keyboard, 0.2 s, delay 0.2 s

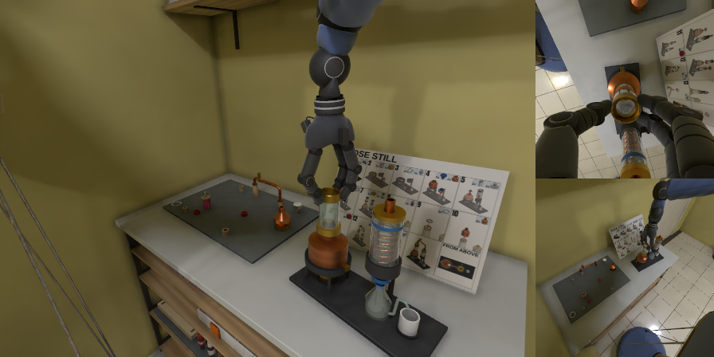R 124 279 570, 3 100 0, 88 -2 48, 36, tips 0 -30 176, 15 28 177, -15 28 178. Base. Camera 535, -2 38 92, 100 5 0

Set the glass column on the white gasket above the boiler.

> z10 thumb 0 -4 0 index 0 3 0 middle 0 3 0
